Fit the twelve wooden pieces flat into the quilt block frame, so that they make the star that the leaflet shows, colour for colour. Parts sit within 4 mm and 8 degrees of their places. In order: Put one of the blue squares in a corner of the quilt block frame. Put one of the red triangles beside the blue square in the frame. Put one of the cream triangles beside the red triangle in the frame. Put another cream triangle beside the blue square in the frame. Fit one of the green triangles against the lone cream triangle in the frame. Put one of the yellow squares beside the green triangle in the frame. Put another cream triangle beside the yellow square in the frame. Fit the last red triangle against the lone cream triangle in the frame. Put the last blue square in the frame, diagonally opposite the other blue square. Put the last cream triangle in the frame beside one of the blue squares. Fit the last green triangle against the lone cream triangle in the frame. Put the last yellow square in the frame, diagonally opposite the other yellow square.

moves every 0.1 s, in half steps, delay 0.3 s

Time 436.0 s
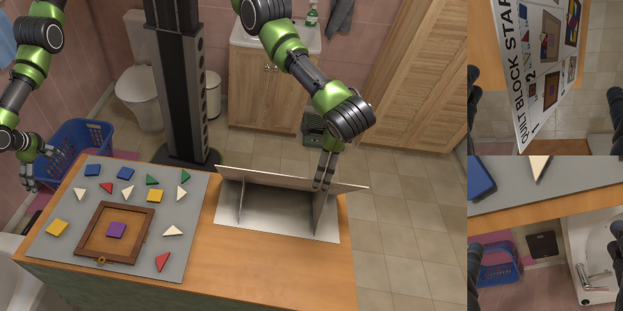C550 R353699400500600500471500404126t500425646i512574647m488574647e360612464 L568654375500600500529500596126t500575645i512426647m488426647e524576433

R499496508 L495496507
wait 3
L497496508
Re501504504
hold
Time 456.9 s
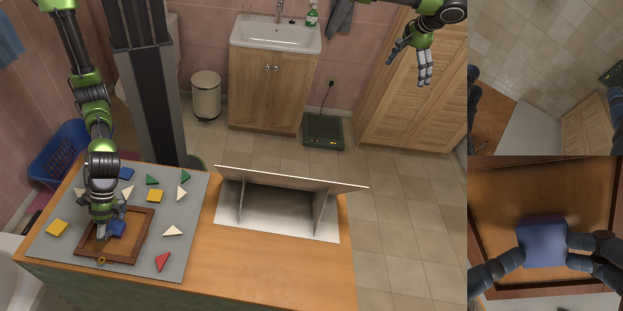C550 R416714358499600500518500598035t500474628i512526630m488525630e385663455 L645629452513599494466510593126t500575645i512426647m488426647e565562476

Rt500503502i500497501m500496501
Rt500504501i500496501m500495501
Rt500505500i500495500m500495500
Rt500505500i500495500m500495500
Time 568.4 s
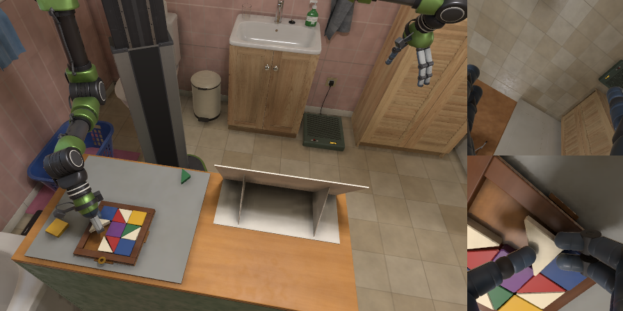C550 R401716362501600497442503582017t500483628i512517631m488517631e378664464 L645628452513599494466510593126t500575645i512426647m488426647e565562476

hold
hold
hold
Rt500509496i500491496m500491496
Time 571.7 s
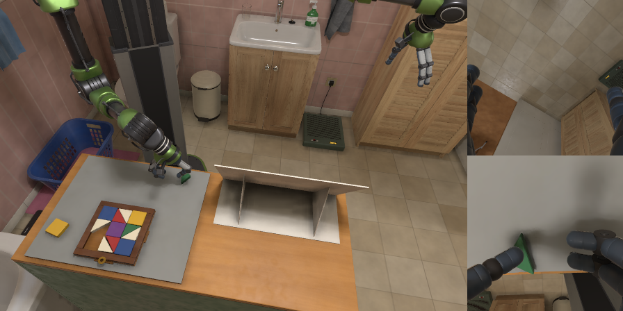C550 R454711405498600500400498509039t500471629i512528631m488528631e381665472 L645628452513599494466510593126t500575645i512426647m488426647e565562476

hold
hold
hold
hold
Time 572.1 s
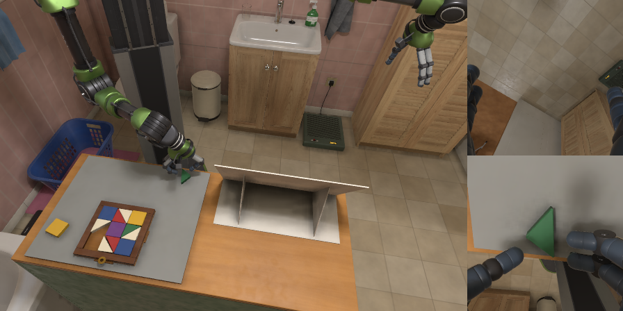C550 R464713414498600500400498492039t500471629i512528631m488528631e383665470 L645628452513599494466510593126t500575645i512426647m488426647e565562476

R499508497500504500500
R501516494500508500500
R500526496500508500500
R498530499
R497526501
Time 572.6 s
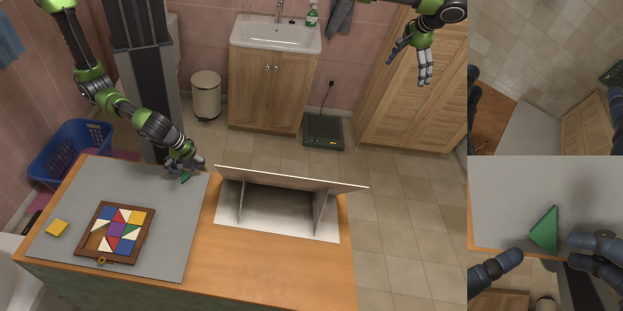C550 R465714414498600500400498492039t500471629i512528631m488528631e384665470 L645628452513599494466510593126t500575645i512426647m488426647e565562476

R497520501
R497514501
hold
hold
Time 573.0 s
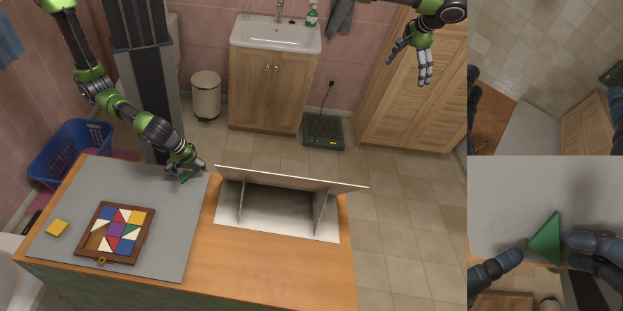C550 R465719413498600500400498495039t500471629i512528631m488528631e384665470 L645628452513599494466510593126t500575645i512426647m488426647e565562476

hold
hold
Rt500505501i500494500m500495500
hold
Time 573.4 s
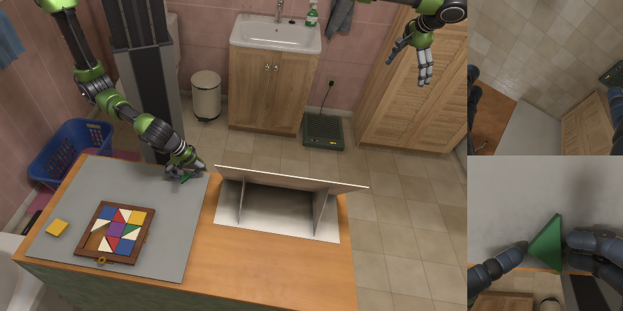C550 R465720413498600500400498495039t500471629i512528631m488528631e384665470 L645628452513599494466510593126t500575645i512426647m488426647e565562476

Rt500505500m500495499
Rt500505500i500494500m500495500
Rt500506500i500494500m500495500
Rm500495500
Rt500499500i500500499m500495500
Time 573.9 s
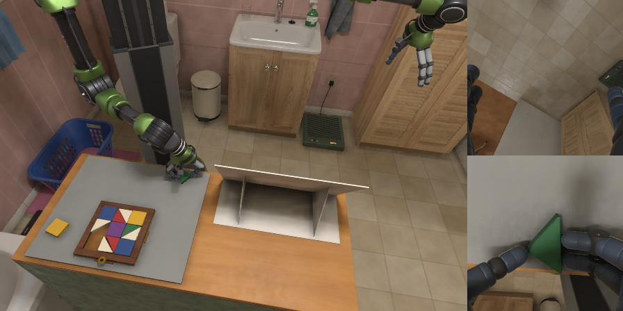C550 R465720413498600500400498495030t500476630i512523631m488524631e384665470 L645628452513599494466510593126t500575645i512426647m488426647e565562476

Rt500503498i500497498m500498499
Rt500504497i500496497m500497498
Rt500505498i500496499
Ri500496499
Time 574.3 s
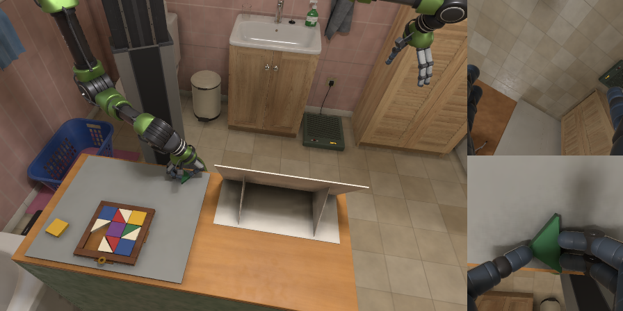C550 R465720413498600500400498495024t500479630i512520632m488520631e384665470 L645628452513599494466510593126t500575645i512426647m488426647e565562476

R497498501t500505499
R496496502t500505498i500495498m500497499
R496494502m500496498
R496492502t500506497i500494497m500495498
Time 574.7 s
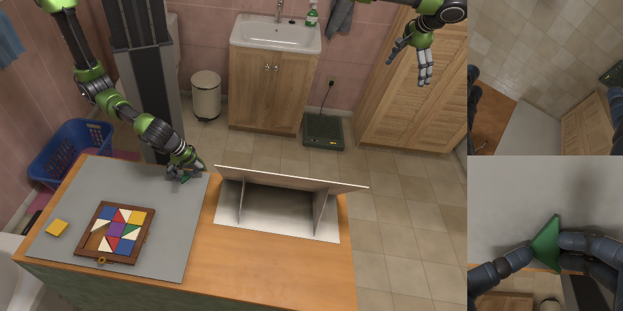C550 R465720413498600500400498495022t500480629i512519631m488520631e384665470 L645628452513599494466510593126t500575645i512426647m488426647e565562476

R499488502
R499482502t500507496i500493497
R497474501
R497466501t500509495i500492496m500494497
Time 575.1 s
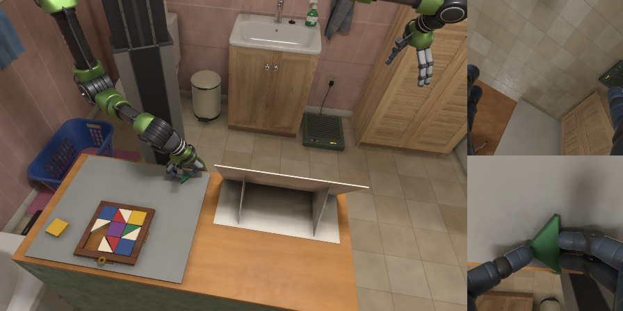C550 R465720413498600500400498495022t500480629i512519631m488520630e384665470 L645628452513599494466510593126t500575645i512426647m488426647e565562476

R496464500
R497468501
R497480501t500510495i500491496m500493497
hold
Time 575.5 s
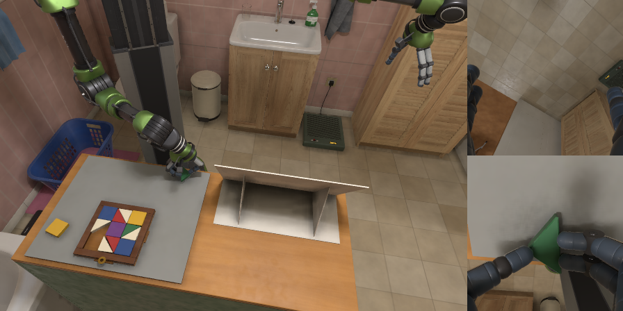C550 R465716413498600500400498495022t500480629i512519631m488520630e384665470 L645628452513599494466510593126t500575645i512426647m488426647e565562476

R497496501t500511494i500490495m500492497
hold
Rt500512493i500489495m500491496
R496498500500502500500
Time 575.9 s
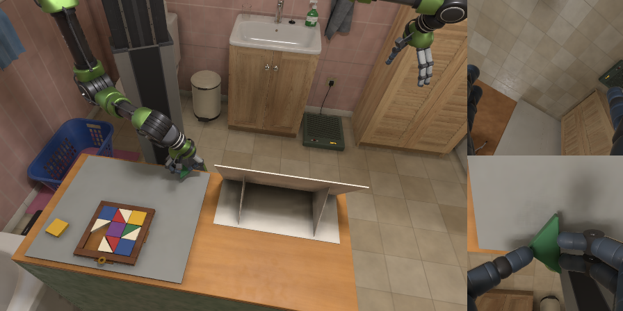C550 R465713413498600500400498495022t500480629i512519631m488520630e384665470 L645628452513599494466510593126t500575645i512426647m488426647e565562476

R488494493500504500500t500513492i500488494m500490496
R476490482500510500500
R452488459500522500500
R428488436500532500500
R407488417500542500500
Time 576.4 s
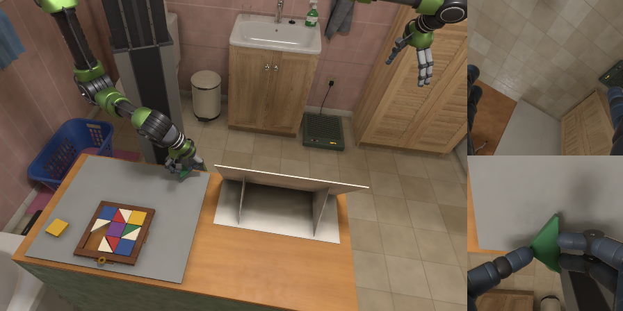C550 R464712413498600500400498496022t500480629i512519631m488520631e384665470 L645628452513599494466510593126t500575645i512426647m488426647e565562476

R395488406498548499500
R389490400498552499500
R387492399498552499500
R387494399498554499500
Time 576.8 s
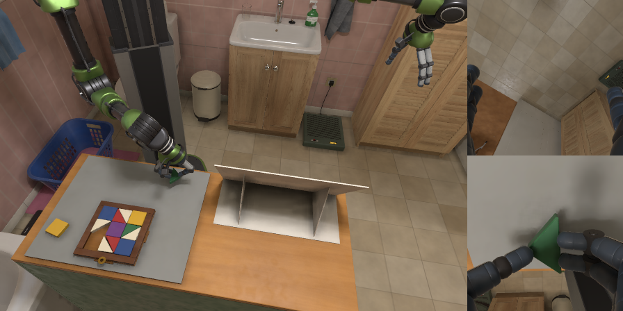C550 R455711404498600501401498511022t500480629i512519631m488520631e382665470 L645628452513599494466510593126t500575645i512426647m488426647e565562476

R386494398500554500500
R385498395500554500500
R386502393497552501500
R387506396497552501500
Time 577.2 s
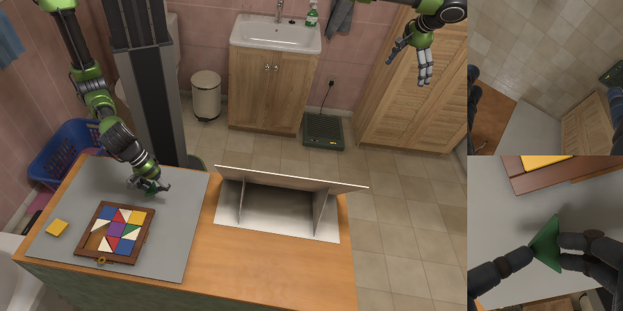C550 R438709388499600501408499539022t500480629i512519631m488520631e380665469 L645628452513599494466510593126t500575645i512426647m488426647e565562476

R392508399497550501500
R401510411499546502500
R414514428499538502500
R437516448497526501500
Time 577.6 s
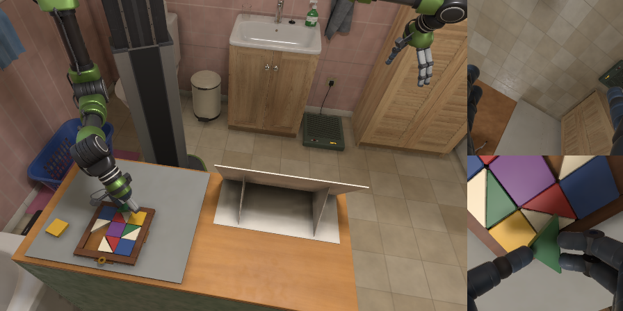C550 R420710371500600501423499564022t500480629i512519631m488520631e381664464 L645628452513599494466510593126t500575645i512426647m488426647e565562476

R461516468497516501500
R478510483497510501500
hold
hold
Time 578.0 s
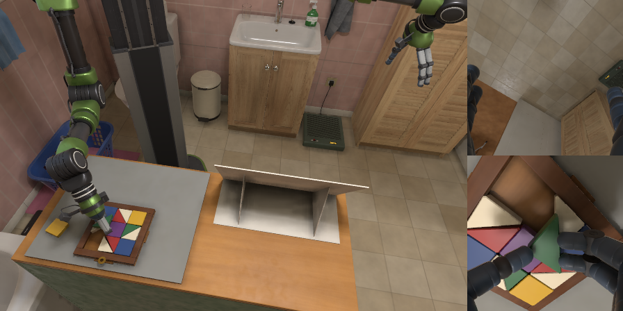C550 R406712358500600501439499579022t500480629i512519631m488520631e380663457 L645628452513599494466510593126t500575645i512426647m488426647e565562476

hold
hold
R500502500503500499500
R501504498
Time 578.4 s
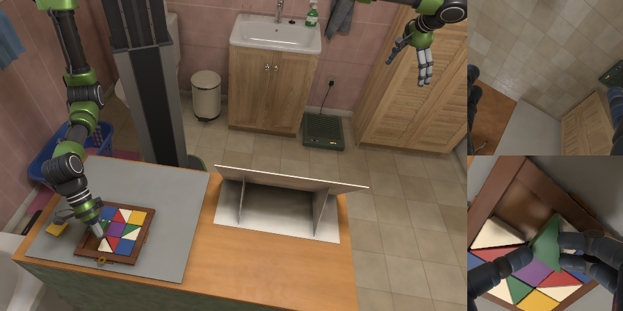C550 R404713356500600500443500582022t500480629i512519631m488520631e380663456 L645628452513599494466510593126t500575645i512426647m488426647e565562476

R501506498
R500506500503500499500
R499508502
R497510501
R497512501
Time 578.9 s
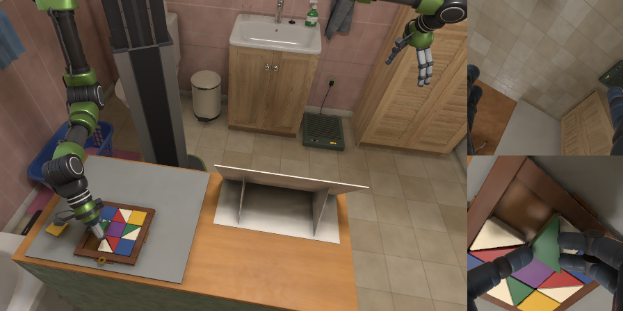C550 R404714356500600502443499582022t500480629i512519631m488520631e380663455 L645628452513599494466510593126t500575645i512426647m488426647e565562476

R497510501
R500506504
R501504507
R501502507
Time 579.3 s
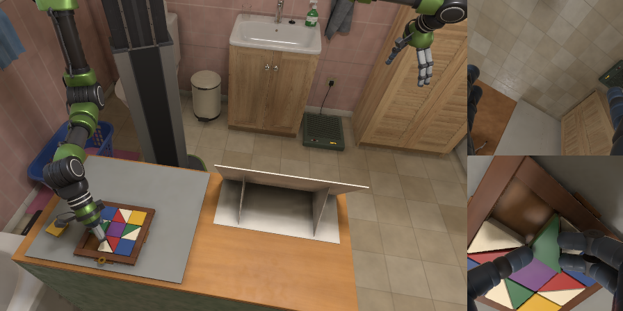C550 R404716356500600502443498582022t500480629i512519631m488520631e380663454 L645628452513599494466510593126t500575645i512426647m488426647e565562476

hold
hold
R499500502
hold
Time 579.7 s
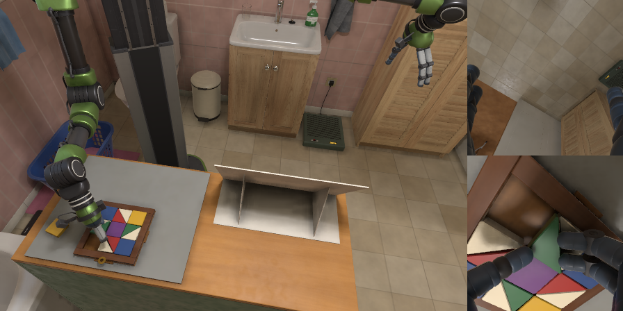C550 R405717356500600502443498582022t500480629i512519631m488520631e380663455 L645628452513599494466510593126t500575645i512426647m488426647e565562476

hold
Rt500507496i500493497m500495498
Rt500499500i500499500m500499500
Rt500498500i500502500m500502500
R497498501t500497500i500503500m500503500
Rt500496500i500506500m500505500
Rt500490500i500511500m500511500
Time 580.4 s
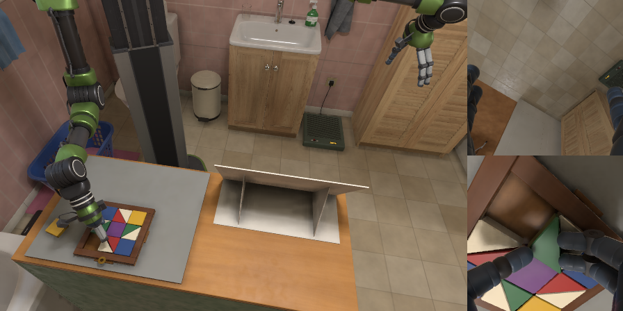C550 R405717357500600502443498582022t500480629i512519631m488519631e380663455 L645628452513599494466510593126t500575645i512426647m488426647e565562476

Rm500509500
hold
Rt500497500
hold
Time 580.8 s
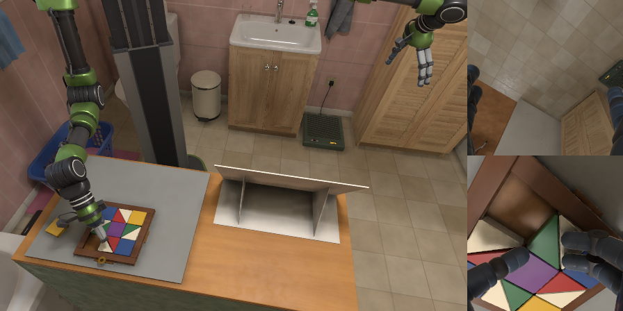C550 R405717357500600502443498582032t500475629i512524631m488524631e380663455 L645628452513599494466510593126t500575645i512426647m488426647e565562476

R497492501
R496478502
R479466504498492499500
R448462507498478499500
R412466510498464499500
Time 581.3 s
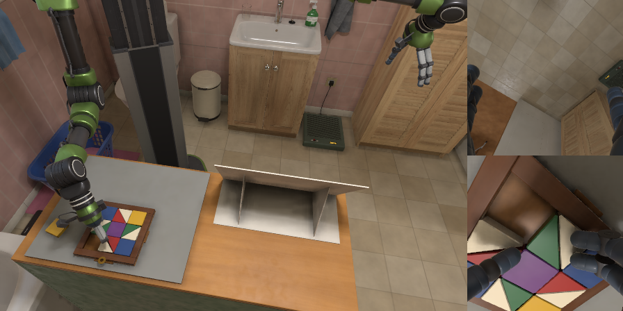C550 R405716357500600502443498582045t500469629i512531631m488531631e380663455 L645628452513599494466510593126t500575645i512426647m488426647e565562476

R380474512500452500500
R366484513498444499500
R360494512498442499500
R371504512498446499500
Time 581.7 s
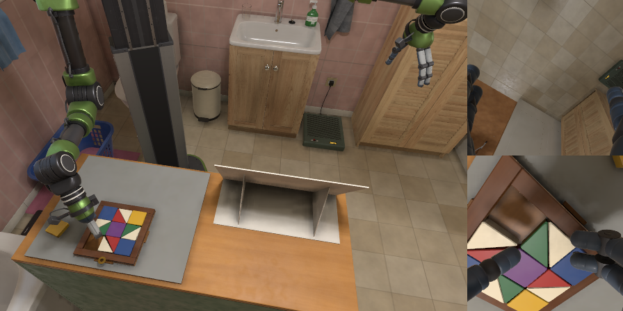C550 R401712357500600502438499578045t500469629i512531631m488531631e379663456 L645629452513599494466510593126t500575645i512426647m488426647e565562476

R388512510498452499500
R416518510498464499500
R444522509500476500500
R467518506
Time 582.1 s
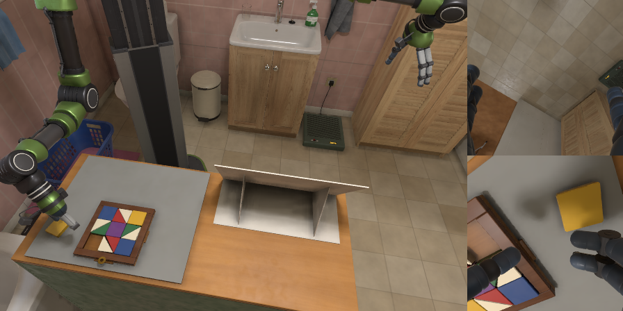C550 R378710359500600501416500554045t500469629i512531631m488531631e374662453 L645628452513599494466510593126t500575645i512426647m488426647e565562476

R485510503499494502500
hold
hold
R497500501
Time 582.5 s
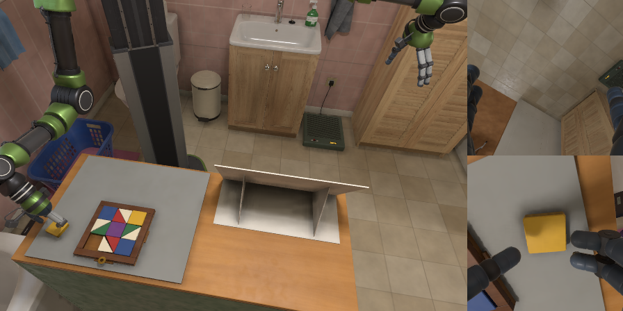C550 R367713360500600500408500539045t500469629i512531631m488531631e370661451 L645628452513599494466510593126t500575645i512426647m488426647e565562476

hold
R497502501
R499510502500502500500
R503518502500504500500
R502528504
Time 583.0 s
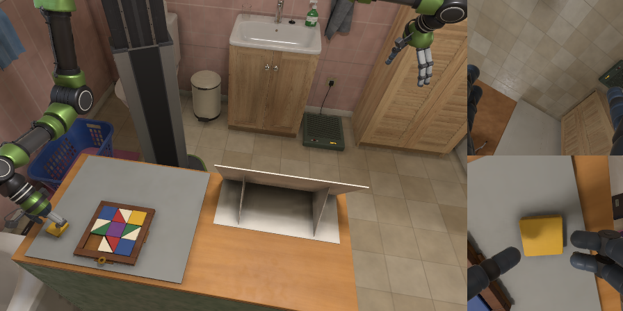C550 R366713360500600500407500538045t500469629i512531631m488531631e370661451 L645628452513599494466510593126t500575645i512426647m488426647e565562476

R502532504
R498530503
R497524501
hold
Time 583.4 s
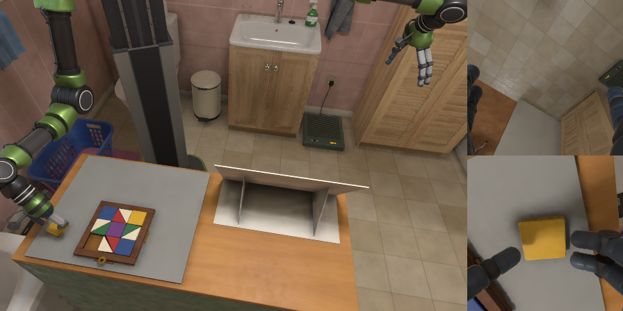C550 R367716360500600500408500539045t500469629i512531631m488531631e371662451 L645628452513599494466510593126t500575645i512426647m488426647e565562476

R498508499
hold
hold
R497500501
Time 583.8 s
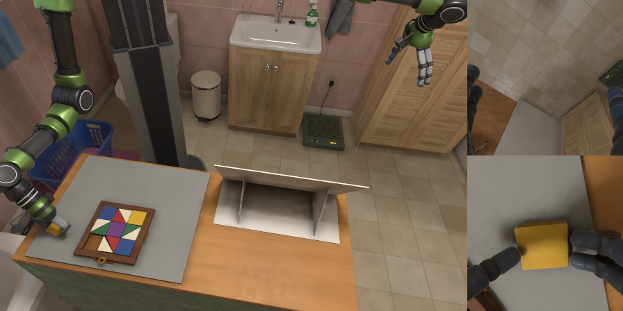C550 R367720360500600500408500540045t500469629i512531631m488531631e371662452 L645628452513599494466510593126t500575645i512426647m488426647e565562476

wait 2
Rt500505501i500496500m500495500
hold
Rt500505500i500494499m500495499
Rt500499500i500498500m500500499
Rt500504498i500497499m500497499
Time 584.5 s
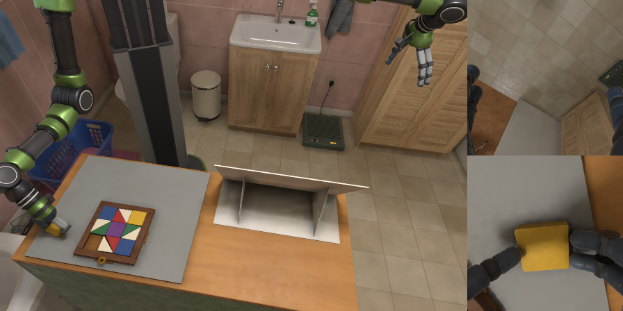C550 R367720360500600500408500540042t500470630i512530631m488529631e371662451 L645628452513599494466510593126t500575645i512426647m488426647e565562476

R497498501m500497499
R497496501t500505498i500497498m500496499
Rt500505499i500496499m500496499
R497496501t500505498i500496498
R499496502t500506498m500495499
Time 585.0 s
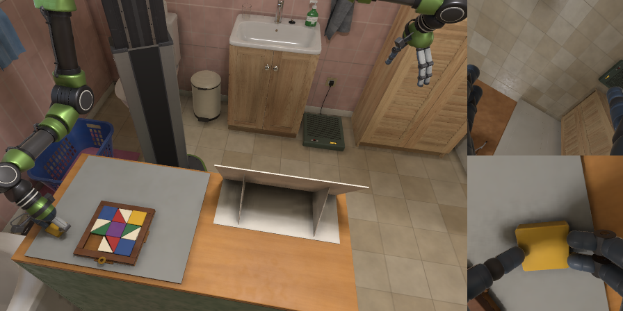C550 R367720360500600500408500540037t500473629i512528631m488528631e371662451 L645628452513599494466510593126t500575645i512426647m488426647e565562476

Rt500507497i500495498m500494498
R499496502i500494498
R497494501
R497490501t500509496m500493498
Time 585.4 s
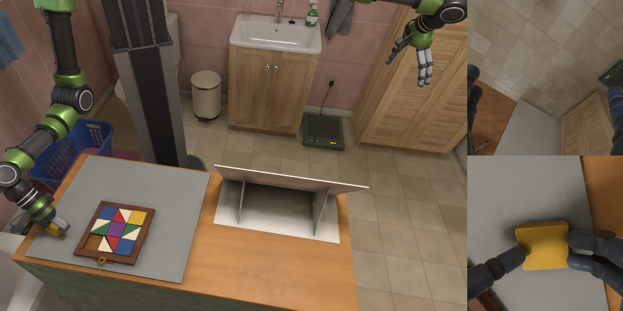C550 R367720360500600500408500540037t500473629i512527631m488527631e371662451 L645628452513599494466510593126t500575645i512426647m488426647e565562476

R496484502
R498478503t500510495i500493497m500492497
R497472505
R496468502t500511495i500492497m500491497
